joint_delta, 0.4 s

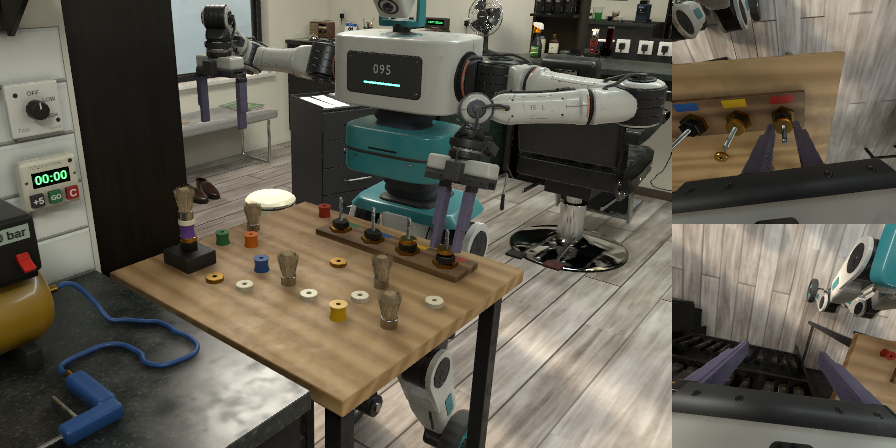R joints 113 100 -84 129 -74 114 -148, 256 -422 180, 0 0 -100, 0 100 0, 128. L joints 92 82 -96 140 71 -78 60, 366 301 58, 30 0 -95, 0 100 0, 34. Torso joints 358. Base. Camera 1379 803 542, -74 -56 -37, -61 80 0

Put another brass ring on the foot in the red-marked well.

L491501495499488508501522
